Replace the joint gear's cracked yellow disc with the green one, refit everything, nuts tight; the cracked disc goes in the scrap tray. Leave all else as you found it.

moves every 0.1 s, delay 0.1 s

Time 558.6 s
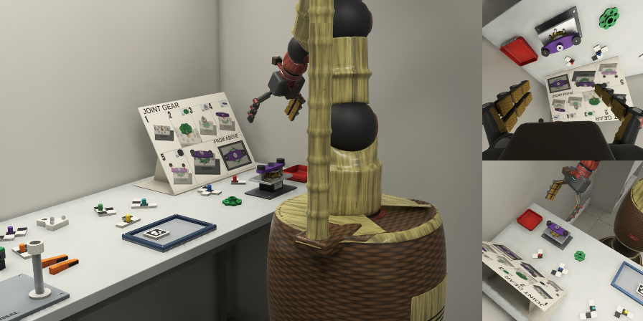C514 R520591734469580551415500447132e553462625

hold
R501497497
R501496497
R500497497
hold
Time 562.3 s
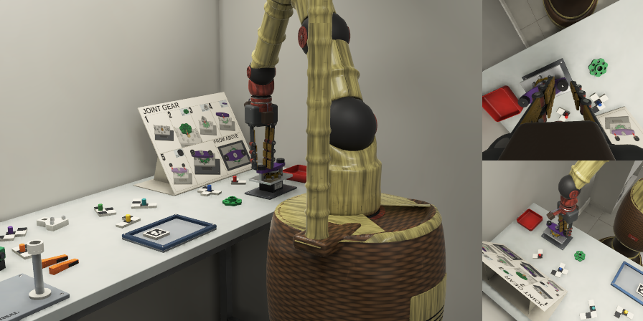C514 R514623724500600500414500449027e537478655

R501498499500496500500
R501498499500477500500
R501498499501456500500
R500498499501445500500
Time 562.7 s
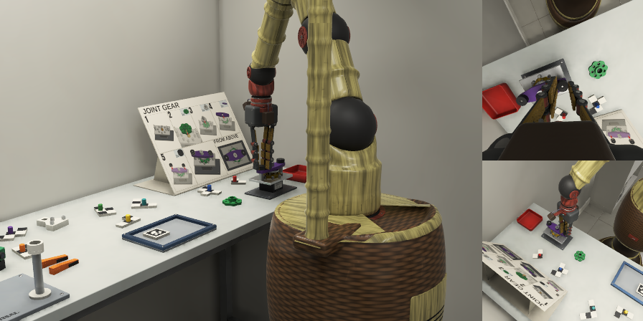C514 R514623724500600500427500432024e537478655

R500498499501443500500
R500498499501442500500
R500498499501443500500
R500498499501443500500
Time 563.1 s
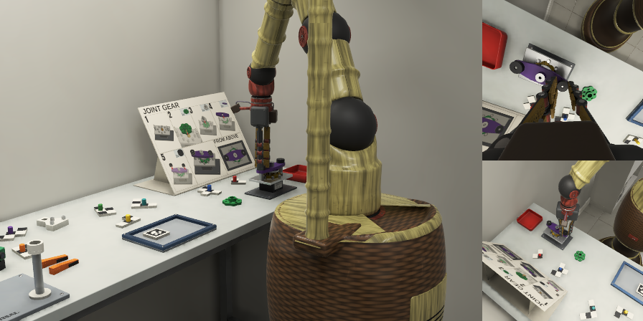C514 R514623724500600499502499400024e537478655

R500498499501443500500
R500498499501443500500
R500498499501443500500
R500498499501443501500
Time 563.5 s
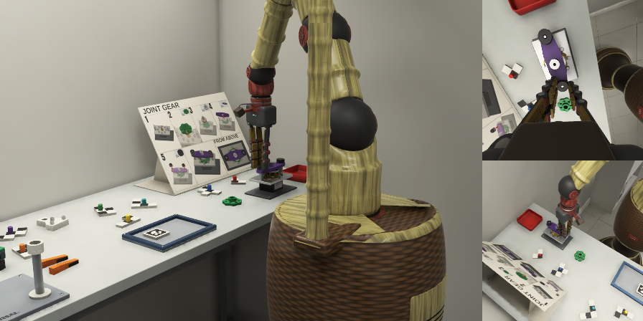C514 R514623724501600499575499434024e537479655

R500498499501443501500
R500498499501443501500
R500498499501443501500
R500498499501443501500
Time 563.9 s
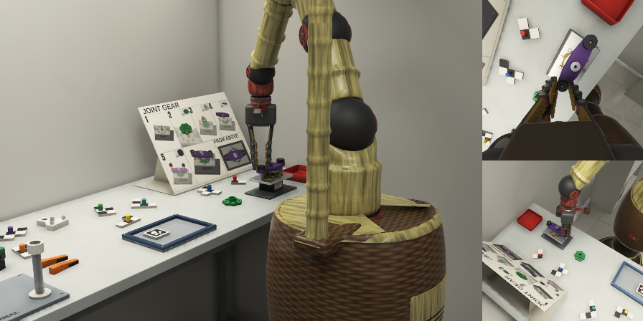C514 R514623724501600500599499512024e537478655

R500498498500443501500
R500498499500443500500
R500498498500443500500
R501498498500443500500
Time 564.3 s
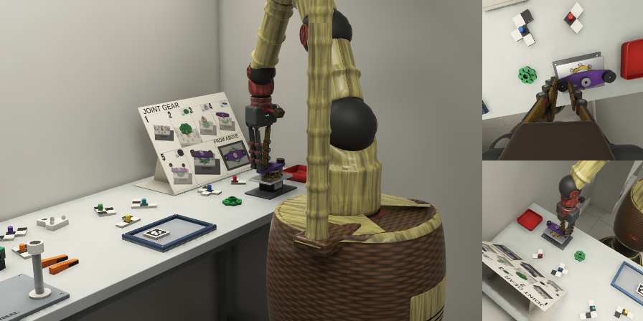C514 R514623724500600500558500582024e537478654

R501498498500443500500
R501498499501443500500
R501498499501443500500
R501498499501443500500
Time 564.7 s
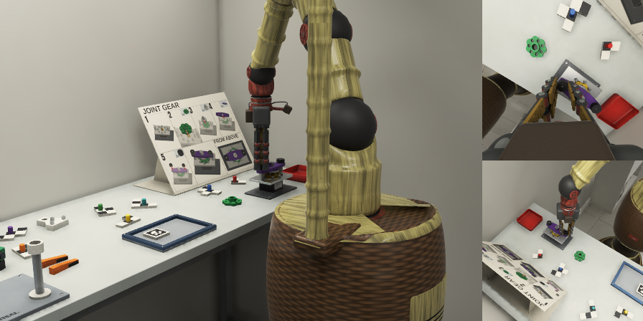C514 R514623724500600500478500598024e537479654

R501498499501443500500
R501498499501443500500
R501498499501443500510
R501498499501443500500
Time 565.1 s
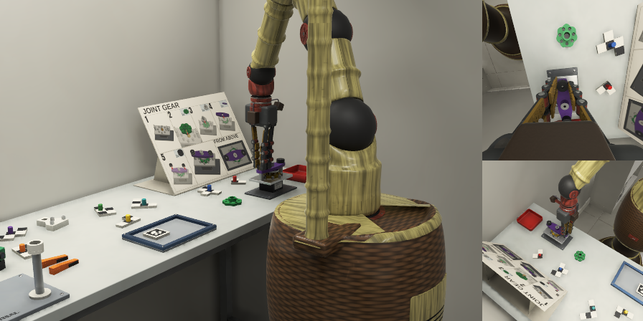C514 R514623724500600499413500549024e537479654

R501498499501447500500
R501498499501466500500
R500498499501491500500
R499498498501521500500
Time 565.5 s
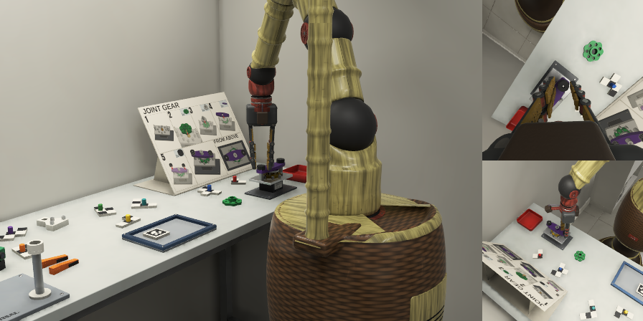C514 R514623724500600500400500491034e537479654

R499498498500545501500
R500498499500555501500
R501498499500557500500
R500499499500557500500
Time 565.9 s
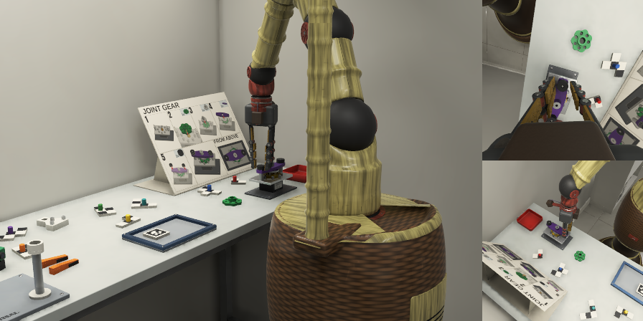C514 R514623724500600500414500551034e537479654

R500499498500557500500
R500498498499557500500
R500498498499557500500
R500498499500557500500
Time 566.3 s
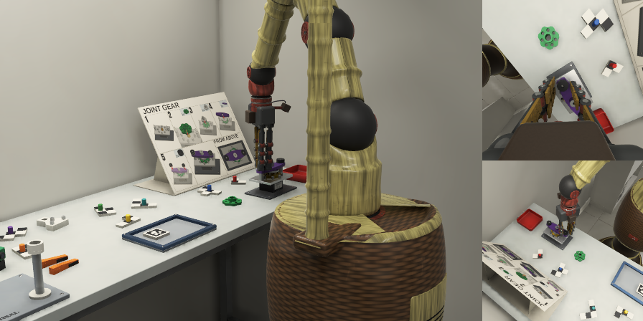C514 R514623724500600500481500598034e537479654

R500499499500557500500
R500498499500557500500
R501498498500557500500
R500498498500557500500
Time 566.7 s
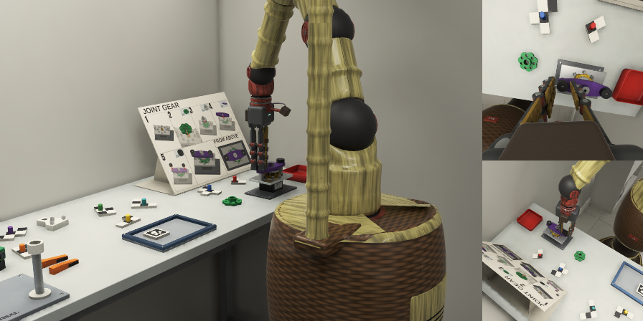C514 R514623724500600500560500580034e537479654

R500498498500557500500
R500498499500556500500
R500498499500556501500
R500498499500557501500
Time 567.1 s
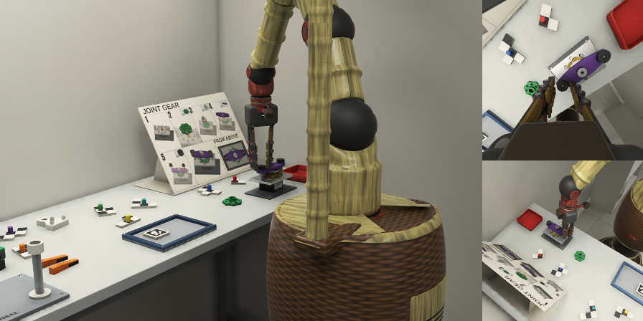C514 R514623724500600500600500510034e537479654

R501498499500557500500
R500498499500557500500
R500499498500557500500
R500498498500557500500
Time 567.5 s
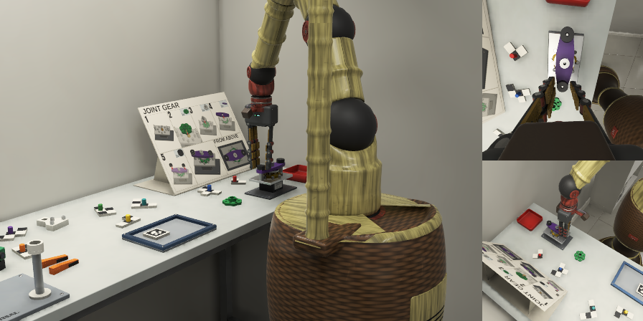C514 R514623724500600500574500432034e537479653

R500498498500557500480
R500498498500557501500
R500499498500553501500
R500498499500533500500
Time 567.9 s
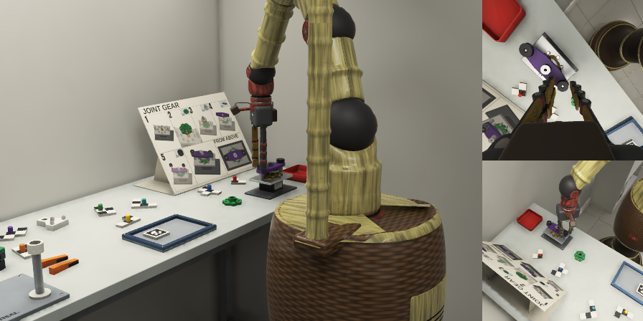C514 R514623724500600500500500400034e537479653

R500498499500512500500
R500498499500502500500
hold
hold
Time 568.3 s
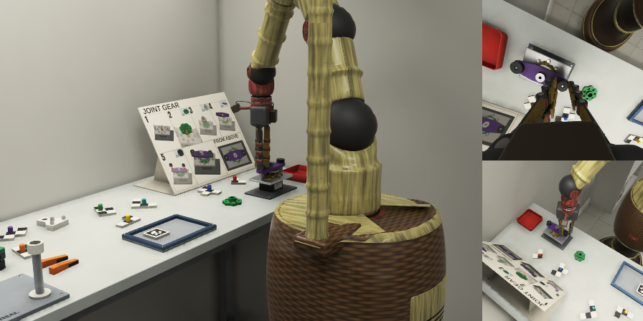C514 R514623724500600500480500402025e537479653

hold
R501498499500477500500
R501498499501454500500
R501498499501443500500
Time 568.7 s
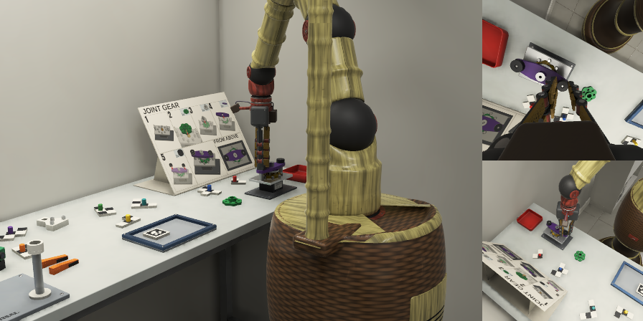C514 R514623724500600500501500400024e537479653

R501498499501442500500
R500498499501443500500
R500498499501443500500
R500498499501442500500
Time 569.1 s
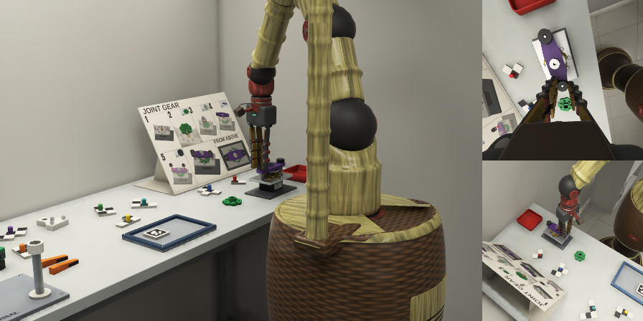C514 R514623724500600500575500434024e537480653

R500498499501443500500
R500498499501443500500
R500498499501443500500
R500498499501443500500
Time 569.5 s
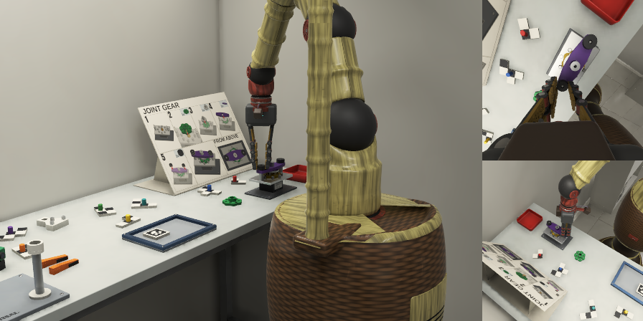C514 R514623724500600500599500512024e537480653

R500498499501443500500
R500498499501443500500
R500498499501443500500
R500498499501443500500
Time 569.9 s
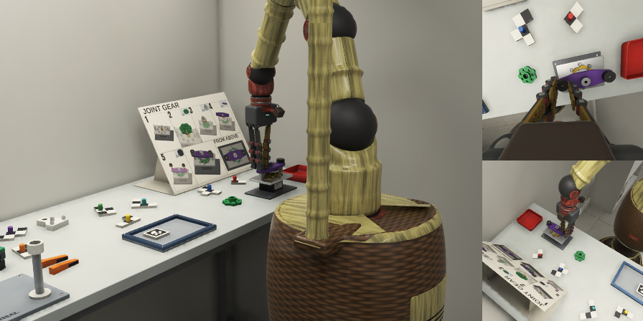C514 R514623724500600500558500582024e537480653

R500498499501443500500
R500498499501443500500
R500498499501443500500
R500498499501443500500
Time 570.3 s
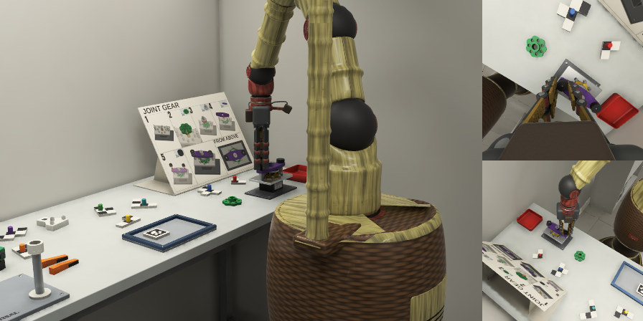C514 R514623724500600500478500598024e537480653

R500498498501443500500
R501498498501443500500
R501498498501443500510
R501498499501443501500
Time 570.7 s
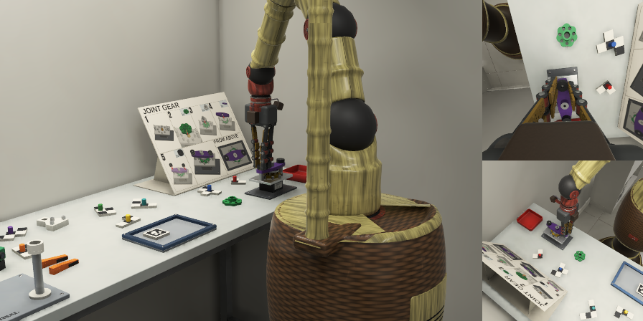C514 R514623724500600500413500549024e537480653

R501498499500447501500
R501498499501467500500
R501498499501491500500
R500498498500521500500
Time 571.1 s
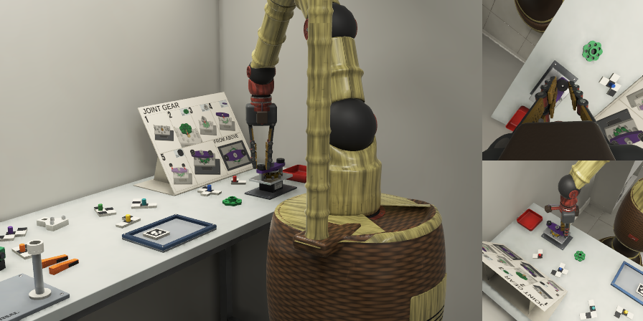C514 R514623724500600500400500491033e538480653

R499498498500544500500
R499499498500555500500
R500499498500557500500
R501498499500557500500
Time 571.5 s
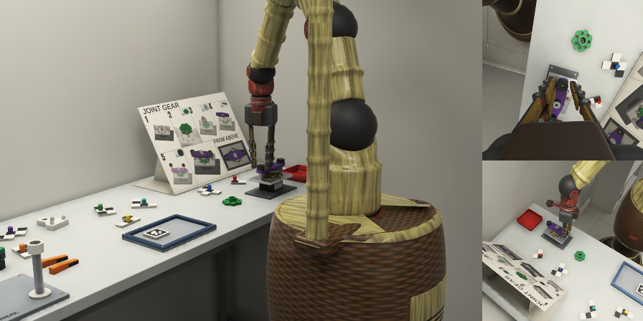C514 R514623724500600500414500551034e537480653

R501498499500557500500
R500498499500557500500
R500498498500557500500
R500498498500557500500
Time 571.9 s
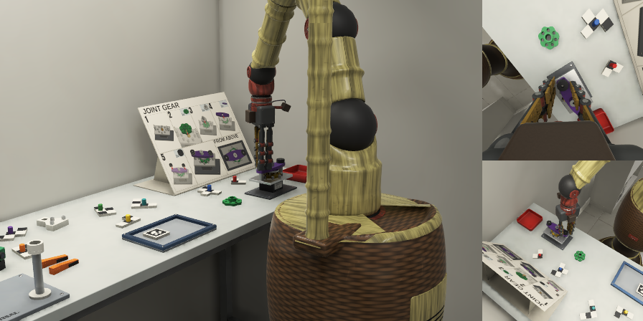C514 R514623724500600500480500598034e538480653

R500499498500557500500
R500499499500557500500
R500498499500557500500
R500498499500557500500
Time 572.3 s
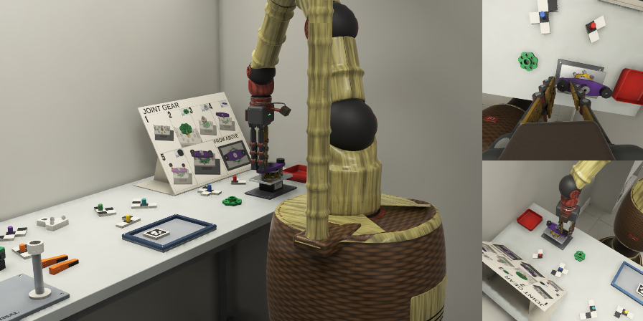C514 R514623724500600500551500586034e537480652

R500498498500557501500
R500498498500557501500
R501498499500557500500
R500498499500556500500
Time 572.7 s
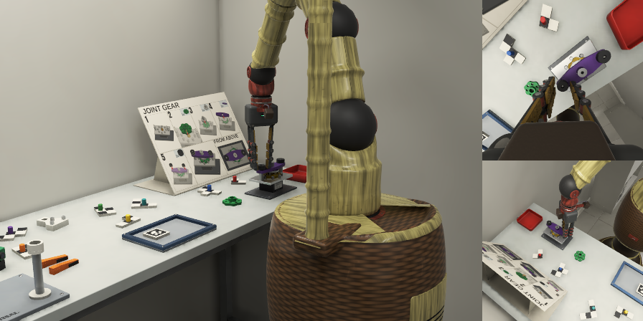C514 R514623724500600500600500509034e538480652

R500498499500556500500
R500498499500557500500
R500498498500557501500
R500498498500557501500
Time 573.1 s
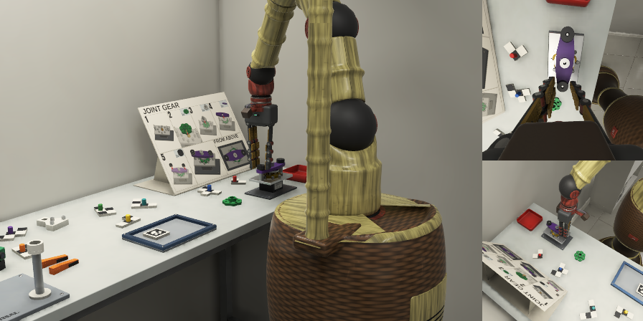C514 R514623724500600500574500432034e538480652

R501498498500557500480
R500498499499557500500
R500498499500553500500
R500499499500534500500
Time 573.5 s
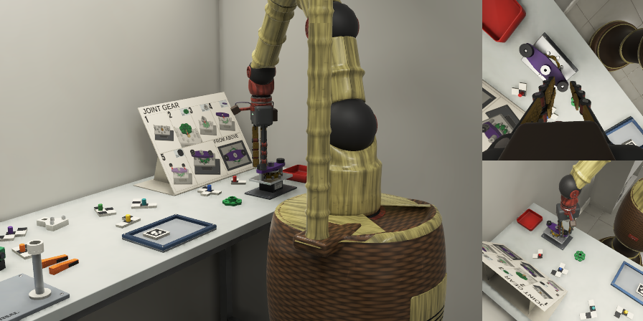C514 R514623724500600500500500400034e538481652

R500499498500509500500
R500498498500479500500
R500498499501455500500
R500498499501444500500
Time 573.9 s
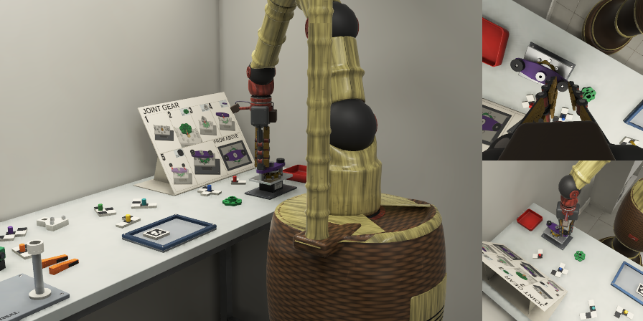C514 R514623724500600500502500400025e538481652

R500498499501443500500
R500498499501443500500
R500498499501443500500
R500498499500443500500
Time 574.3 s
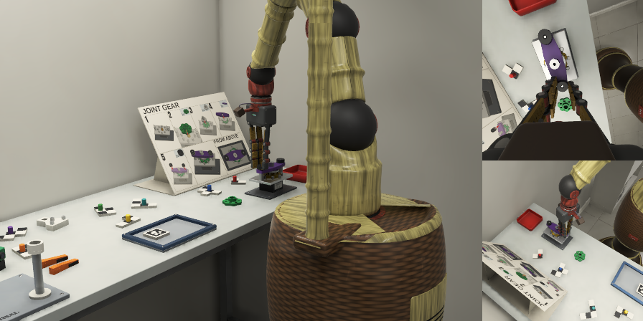C514 R514623724500600500575500434024e538481652

R500498499500443500500
R500498499500443500500
R500498499500443500500
R500498499501443500500
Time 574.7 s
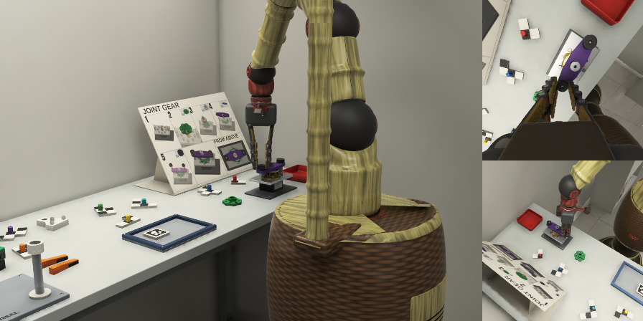C514 R514623724500600500599500512024e538481652

R500498498501443500500
R500498498500443500500
R500498498500443500500
R500498498500443500500
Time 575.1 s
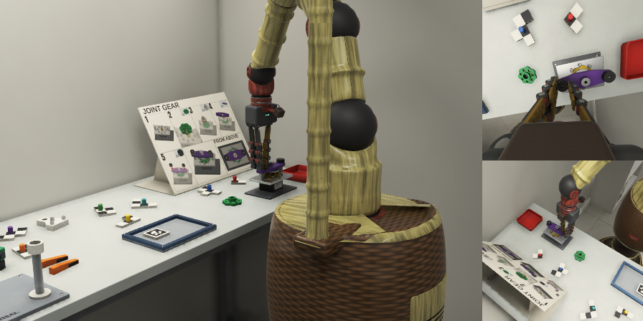C514 R514623724500600500558500582024e538481652

R501498498500443500500
R501498498501443500500
R501498498501443500500
R501498498501443500500
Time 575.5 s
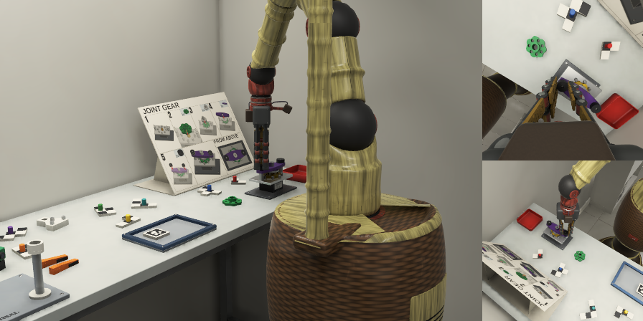C514 R514623724500600500478500598024e538481652

R501498498501443500500
R501498499501443500500
R501498499501443500510
R501498499501443500500
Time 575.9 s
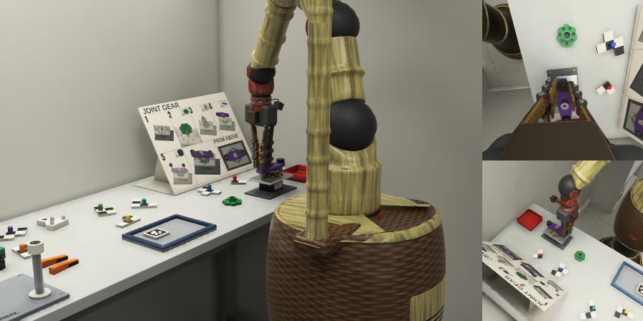C514 R514623724500600499413500549024e538481652

R501498499501447500500
R501498499501466500500
hold
hold
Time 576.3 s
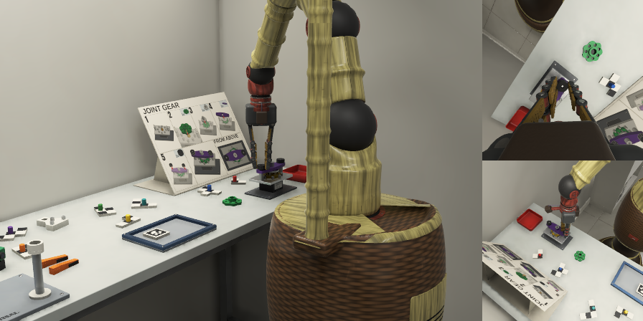C514 R514623724500600500400500491025e538481652

hold
hold
hold
hold
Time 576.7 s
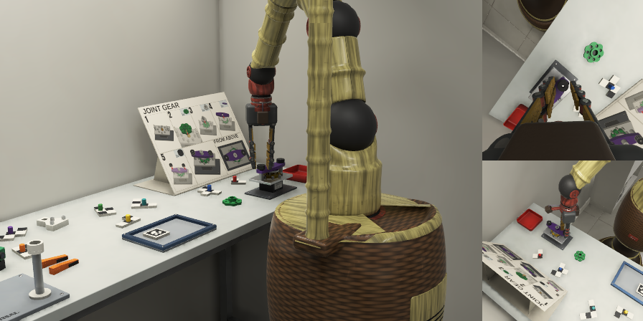C514 R514623724500600500400500490034e538481652

hold
R500497498
hold
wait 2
R501499499500523500500
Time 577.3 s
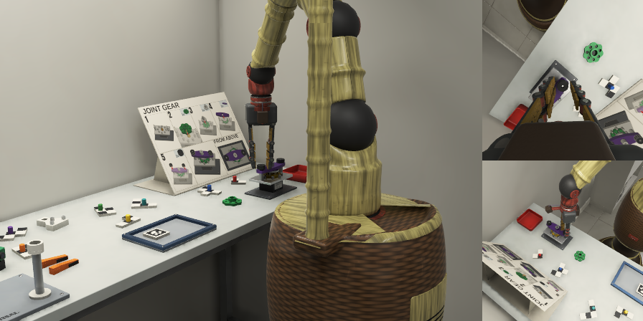C514 R514623724500600500400500490034e538481651

R501499499500546500500
R500498498500556501500
R500498498500557501500
R500498498500557500500
